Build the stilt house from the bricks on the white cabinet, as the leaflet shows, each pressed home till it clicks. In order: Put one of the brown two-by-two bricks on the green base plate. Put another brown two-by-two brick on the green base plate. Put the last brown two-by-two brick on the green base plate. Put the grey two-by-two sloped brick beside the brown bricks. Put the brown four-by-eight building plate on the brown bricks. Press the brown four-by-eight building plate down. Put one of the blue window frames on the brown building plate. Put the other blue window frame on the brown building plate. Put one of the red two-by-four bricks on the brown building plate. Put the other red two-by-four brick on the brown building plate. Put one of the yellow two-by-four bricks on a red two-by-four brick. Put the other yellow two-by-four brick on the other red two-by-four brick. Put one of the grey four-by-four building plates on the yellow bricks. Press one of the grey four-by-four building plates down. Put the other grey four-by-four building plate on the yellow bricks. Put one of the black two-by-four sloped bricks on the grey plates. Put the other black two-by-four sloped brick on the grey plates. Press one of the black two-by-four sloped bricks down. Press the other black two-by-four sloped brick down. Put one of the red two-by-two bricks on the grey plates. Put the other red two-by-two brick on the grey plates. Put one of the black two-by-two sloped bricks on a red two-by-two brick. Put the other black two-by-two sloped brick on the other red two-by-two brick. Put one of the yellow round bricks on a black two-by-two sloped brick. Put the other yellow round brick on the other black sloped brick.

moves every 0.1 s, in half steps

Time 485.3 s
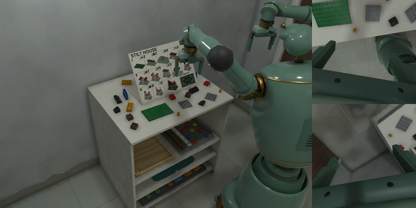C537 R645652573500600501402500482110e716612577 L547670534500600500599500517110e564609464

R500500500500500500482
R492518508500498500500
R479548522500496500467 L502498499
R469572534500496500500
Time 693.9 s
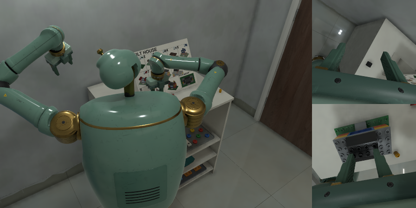C537 R508703529500600500585500553038e579653519 L397654518491590542561471574073e353639454

R497514503500500500500
R500518500502500504500
R501520497501500508500
R501524497500500509500
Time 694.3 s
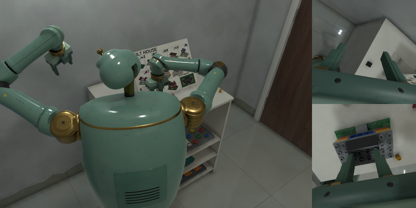C537 R507705530498600501585501553038e580655519 L397654517491590542561471574073e354639454

R501530497497500508500
R501530497490500502500
R501530497483500497500
R501530497490500487500
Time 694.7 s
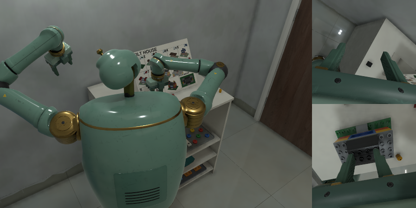C537 R507705530498600498585503552038e580655519 L397654517491590542560471574073e353639454

R501530497503500483500
R501530497512500492500
R504530498513500501500
R504526498506498504500
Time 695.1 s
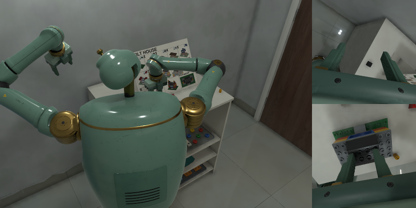C537 R507705530503600504585495552036e578653520 L397654517491590542561471574073e354639454

R504518498496498502500
R503506497491500500500
R501492497491500500500
R501490497
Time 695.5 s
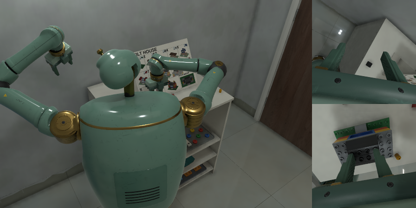C537 R507705530500600500585500552037e579654520 L397654518491590542560471574073e353639454

R501490497500500500500
hold
hold
R518492525505502502500
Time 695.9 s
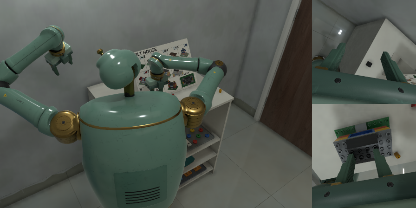C537 R507704530500600499585500552038e579654520 L397654518491590542561471574073e353639454

R534486553509506505500
R551498576512508508500
R559518588515508509512
R563530592517510508500
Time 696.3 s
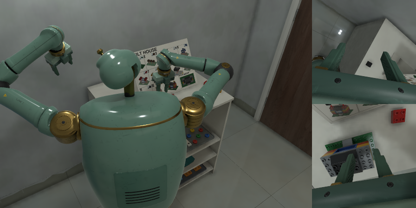C537 R515703541496600506587500549038e587655515 L397654518491590542561471574073e353639454

R562536591517510508500
R558546586516510506500
R552554578516508506500
R537558554513508505500e518526486
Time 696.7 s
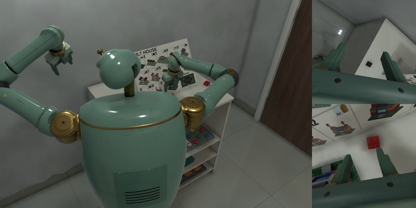C537 R527712560492598517590500543050e593661510 L397654518491590542561471574073e353639454

R522556530511506504500e509522491
R508536512
R502514504
R500500500503500501500
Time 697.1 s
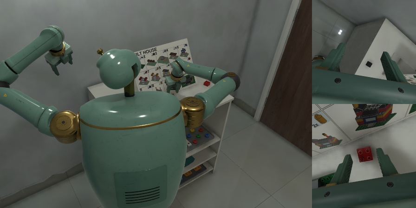C537 R531721566490597523592500540050e594664509 L397654518491590542561471574073e353639454

hold
hold
R499522498
R498540496
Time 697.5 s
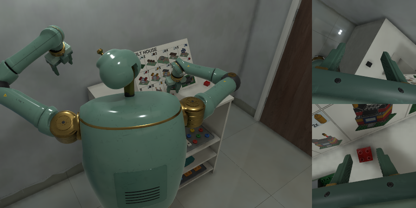C537 R531721566490597524592500540050e595665509 L397654518491590542561471574073e353639454

R500536496
R501520497
hold
R500502500
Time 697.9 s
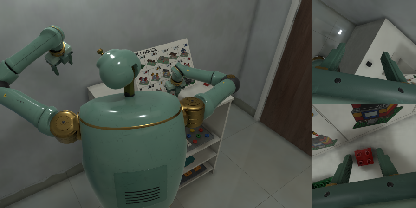C537 R531728565490597523592500540050e594667509 L397654518491590542561471574073e353639454

hold
R499500498500500500460
R499500498500500500460
R499500498500500500465
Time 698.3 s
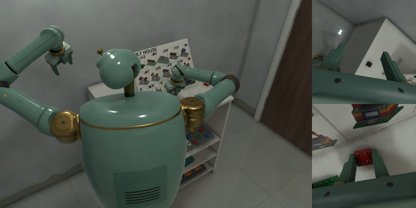C537 R531728566490597523592500540031e594667509 L397654518491590542561471574073e353639454

hold
R502498499
hold
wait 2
R498464496502516499500
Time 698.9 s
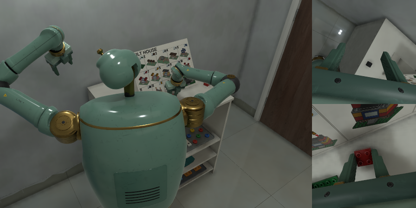C537 R531728566490597523592500540030e594667509 L397654518491590542561471574073e353639454

R493428490504534498500
R480412474506550495500
R464418459506558495500
R449432444506564493500
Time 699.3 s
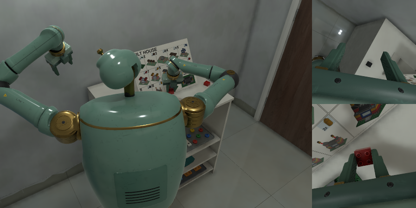C537 R529714562498596528599497515030e592661511 L397654518491590542561471574073e353639454

R440446435506564493500
R436458426505564491500
R433466423503566492500
R432470421500566491500e394454543
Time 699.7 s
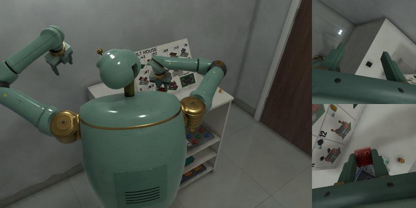C537 R515703547519594528593493463030e576653521 L397654518491590542561471574073e354639454

R432472421500564491500e388446533
R433474418500564491500e387446522
R436480421500562491500e395460514
R447496436499552492500e413486510
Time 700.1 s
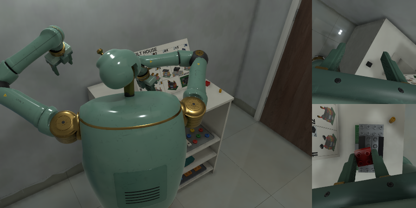C537 R501698531535592517566488426030e554643526 L397654518491590542560471574073e354639454

R464512453498538495500e441510509
R482514473499522498500e468514506
R493506490
hold
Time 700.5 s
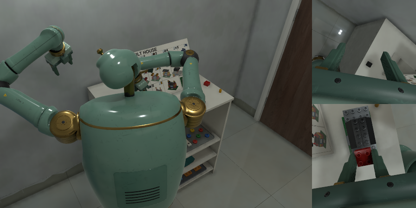C537 R496700525540591509551486415030e545644527 L397654518491590542561471574073e353639454

hold
R499512498
R499524498
R502530499
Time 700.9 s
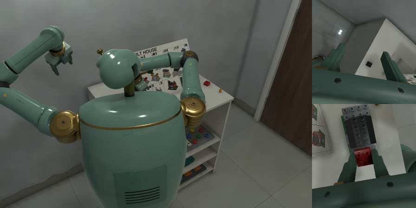C537 R495703524540591509551486415030e545646528 L397654518491590542561471574073e353639454

R505526498498500501500
R505518498
R502510499
R500506500
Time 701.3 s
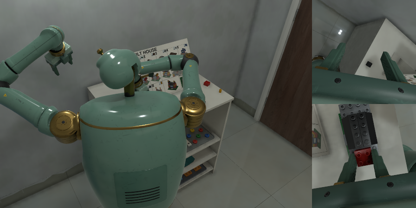C537 R496707524539592508551486415030e546649528 L397654518491590542561471574073e353639454

R502502499
R504502500
R507500501
R508500499
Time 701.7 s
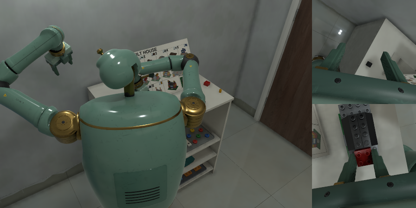C537 R497708524539592508551486415030e547650528 L397654518491590542561471574073e353639454

R508500494
R508502494502500504500
R506504495502500510500
R505506498504500518500
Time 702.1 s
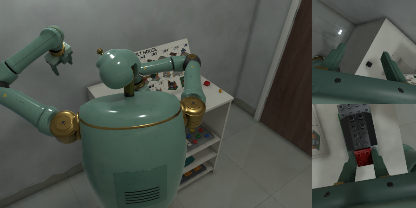C537 R498708524536593510552489415030e550651528 L397654518491590542561471574073e353639454

R505508498504500520500
R506510499504502520500
R505512498503502516500
R504516498
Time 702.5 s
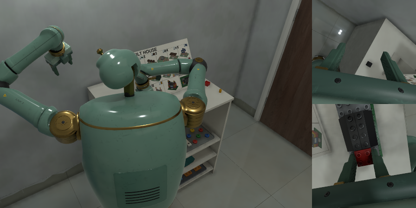C537 R499708524522597513553499415030e558655528 L397654517491590542560471574073e353639454

R504520498
R504518498
R504516500498500501500
R504508498
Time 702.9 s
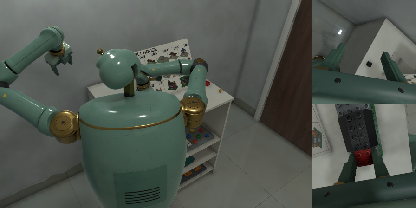C537 R498709524522597513552500415031e558656528 L397654517491590542561471574073e353639454

R504498498
R504496498
hold
hold
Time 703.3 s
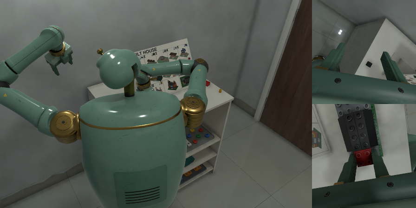C537 R499709524521597513553500415030e559656528 L397654518491590542561471574073e353639454

hold
R500498500500500500514
R500498500500500500510
hold
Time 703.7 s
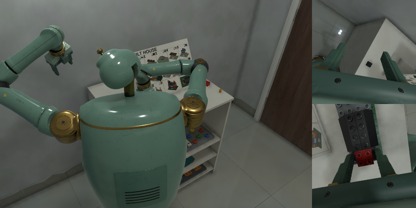C537 R499709524521597513553500415041e559656527 L397654518491590542561471574073e354639454

hold
hold
hold
R513474510502498499500
R530454524503496497500
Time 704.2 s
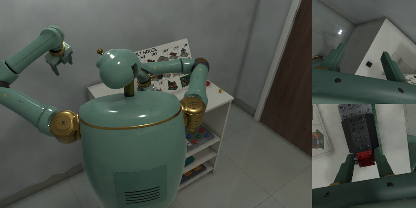C537 R501705525522597514553500415040e560654527 L397654518491590542561471574073e353639454

R555464545503494497500
R574490563502494495509
R585508574504492494500
R585512574504492494500
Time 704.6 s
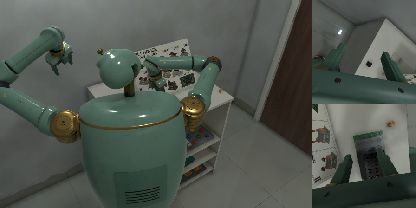C537 R514703537524596516557500418049e573650522 L397654518491590542561471574073e353639454

R585514572506492493500
R585514572506492493500
R584512574506492493500
R584512574505492496500
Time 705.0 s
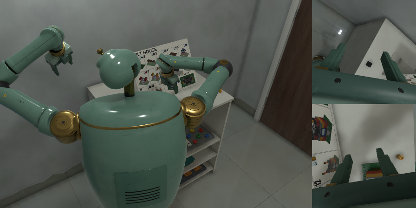C537 R533707554527594520562499422049e584651516 L397654518491590542561471574073e353639454

R584512574506490495500
R584514574506490493500
R582514575506492493500
R584514574506492495500
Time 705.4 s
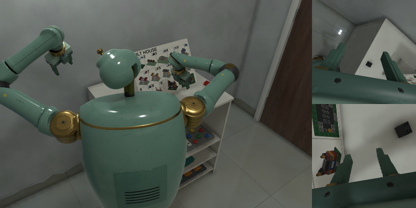C537 R551710569529592525567499426049e591653511 L397654518491590542561471574073e353639454

R581514573506492495500
R581512573506492495500
R581512573506492495500
R581512573506490495500
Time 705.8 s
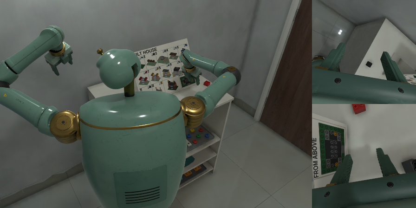C537 R565712583530591529570499429049e594656509 L397654518491590542561471574073e353639454

R581514573506490495500
R581514573506492495500
R578518572508492494500
R572520569508492494500
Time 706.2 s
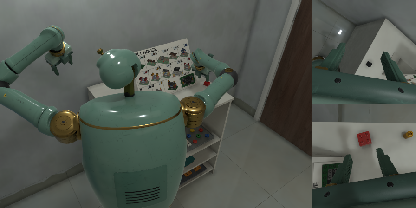C537 R584716599531588535575499434049e592660511 L397654518491590542561471574073e353639454

R556528552506492495500
R535532535
R516522517
R504508505
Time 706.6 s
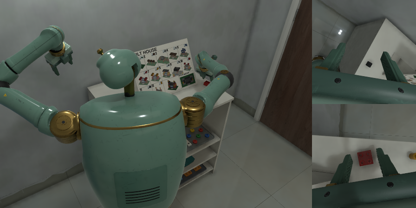C537 R591721606532587537577499436049e588664514 L397654518491590542561471574073e353639454

R498500501
hold
hold
hold
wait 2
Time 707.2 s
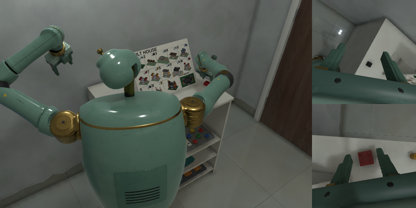C537 R591721606532587537577499436049e588664514 L397654518491590542561471574073e353639454

hold
hold
R499516498
R499532498
R499530498
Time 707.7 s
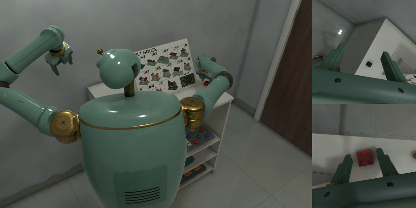C537 R591725606532587537577499436049e588666515 L397654518491590542561471574073e353639454

R500518500
hold
hold
hold
R501498497502500499460
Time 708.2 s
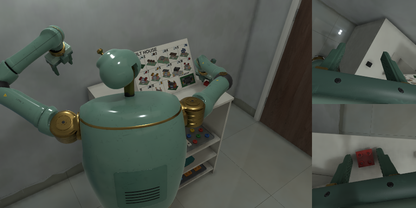C537 R591727606532587537577499436049e587667515 L397654518491590542561471574073e353639454

R501498497502500499460
R502498499500500500460
R500498500500500500490
R499498498500500500490
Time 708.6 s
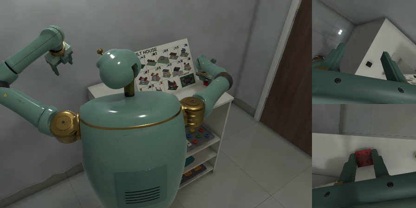C537 R591727606532587538577499436030e587667515 L397654518491590542561471574073e353639454

R499498498500500500490
hold
R500500500
hold
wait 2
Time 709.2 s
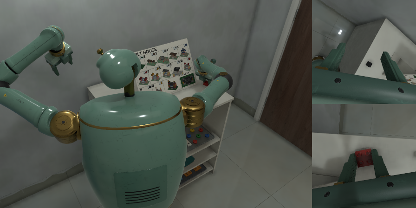C537 R591727606532587538577499436030e587667515 L397654518491590542561471574073e353639454

R486470484501502502500
R472446467500504504500
R452442447500506504500e532462475
R437456432498510505500e528466474
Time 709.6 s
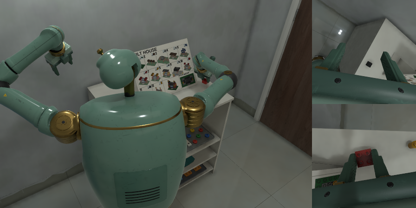C537 R587720602531587538576501435030e592662511 L397654518491590542561471574073e353639454

R426468423499510507500e526472475
R424472422497510508500e517480484
R424474422497510508500
R424472422499510507500
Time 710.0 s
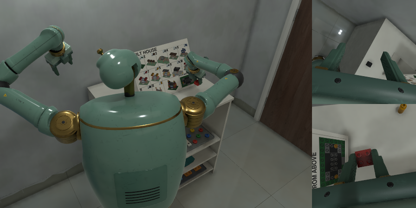C537 R572714586530589536571504430030e597658507 L397654518491590542561471574073e353639454

R424470422498510505500
R425470420498510505500
R422470419499510507500
R424470418499510507500
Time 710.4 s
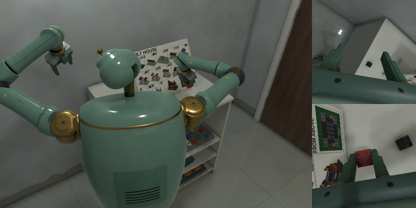C537 R556708570529590534566507425030e597654506 L397654518491590542560471574073e353639454

R423470420499510507500
R423470420499510507500
R423472420499510507500
R423472420498510505500
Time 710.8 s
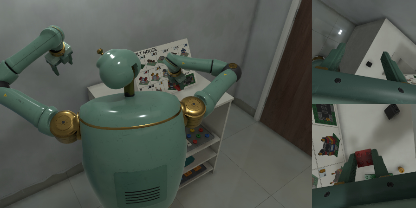C537 R540702554526591532560511421030e592651510 L397654518491590542561471574073e354639454

R425476424498510505500
R429480429501510506500e450478531
R444498444500508504500e461488526
R462512460500504504500
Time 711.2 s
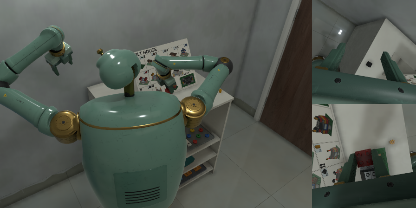C537 R524698538525592531553514416030e583647516 L397654518491590542561471574073e354639454

R481514478499502503500
hold
hold
hold
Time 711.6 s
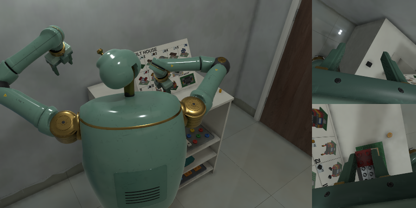C537 R522699536524592530552514416030e581648517 L397654518491590542561471574073e353639454

R500512500
R501526502
R499532503
R496526502
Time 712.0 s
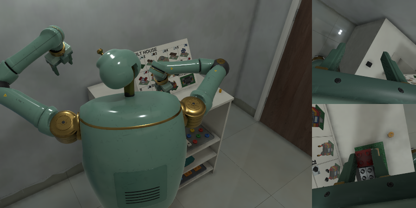C537 R522704536525592530552514416030e581650518 L397654518491590542561471574073e353639454

R496518500
R497510499
R499506498
R499502498
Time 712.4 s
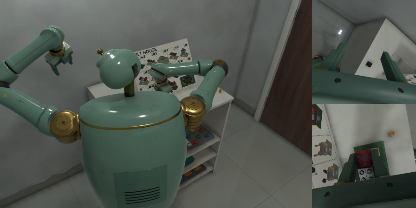C537 R521707536525592530552514416030e580652519 L397654518491590542561471574073e353639454

R497500497
R492500497
R491500500
R493500503
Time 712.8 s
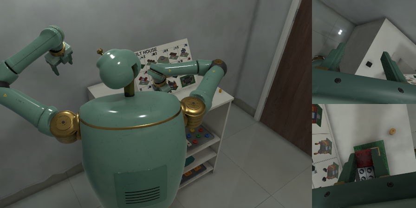C537 R520707536525592530552514416030e579652519 L397654518491590542561471574073e353639454

R495502502498500496500
R495504502498500490500
R496504500496500482500e463476514
R496504500495500478500
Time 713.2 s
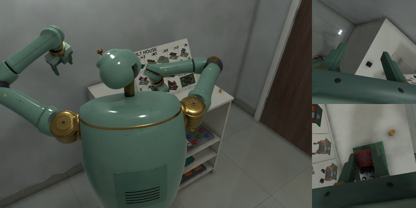C537 R519707537533590528553507416030e574650522 L397654518491590542561471574073e354639454

R498506501496500480500e453474512
R498510501497500484500
R500516500
R500518500499500498500
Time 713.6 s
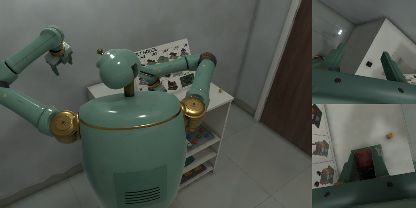C537 R519708537542586527553500415031e566645524 L397654517491590542561471574073e354639454

hold
hold
R502506499
R502496499
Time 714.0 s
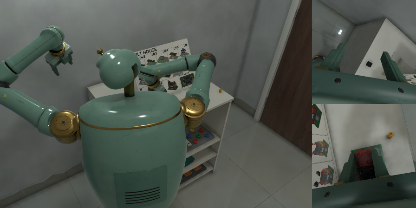C537 R518709537542586527553500415031e566646524 L397654518491590542561471574073e353639454

R502494499
hold
hold
hold
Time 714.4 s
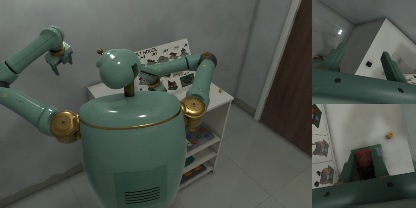C537 R519708537542587526553500415030e566645524 L397654518491590542560471574073e353639454

R500498500500500500514
R499498498500500500510
hold
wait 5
R502500499
